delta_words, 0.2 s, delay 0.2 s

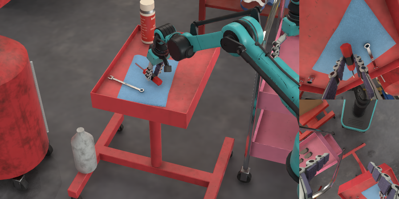R 463 1067 1432, 0 100 0, -91 0 -42, 116. L -29 1255 1589, -21 94 27, -80 0 -60, 29. Camera 1304, -2 66 75, 100 3 0

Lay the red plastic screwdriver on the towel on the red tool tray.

R right 0 tipaway 0 L down 9 close 11
